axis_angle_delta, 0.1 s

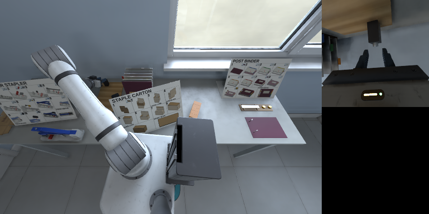R 457 -575 96, -15 -85 -50, 98 -17 0, 36. Base. Head -85 58. Camera -70 81 793, 5 -53 -85, -100 -9 0

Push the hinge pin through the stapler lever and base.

position: 0.0 -0.1 -0.1; gripper: 3.9
base: 0.0 0.0 0.0
